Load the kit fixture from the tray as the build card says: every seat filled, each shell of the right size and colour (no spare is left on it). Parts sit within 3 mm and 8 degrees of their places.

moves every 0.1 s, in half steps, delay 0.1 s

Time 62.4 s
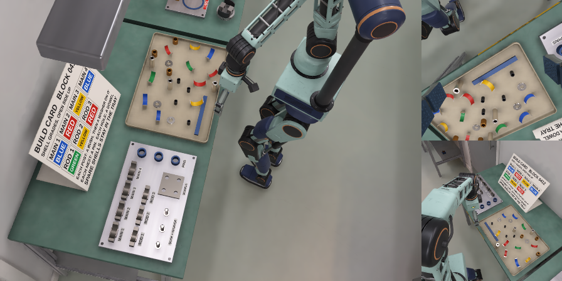C565 R545849446496600493450492414138e606739497

B502536519
B502537520
B502538521
B502539521
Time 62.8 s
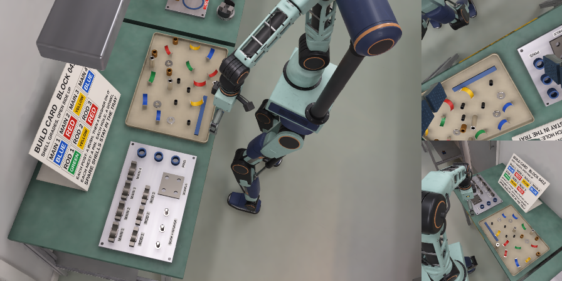C565 R540849427496600493455492411138e598739482

B502539521
B502539521
B502539521
B502539521
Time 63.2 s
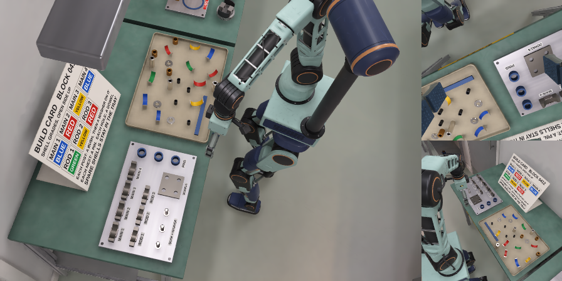C565 R536849407497600492461492408138e591739465

B502538521
B502537520
B502536519
B502534518
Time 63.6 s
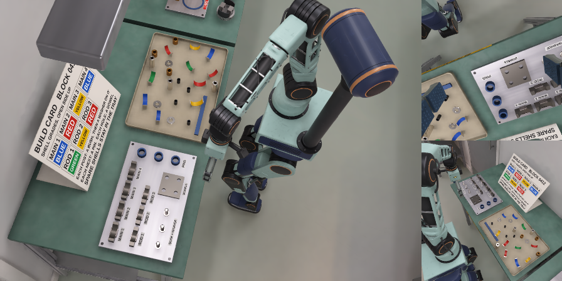C565 R533849387497600492467492406138e584739448

B502532517
B502530516
B502527515
B501525514
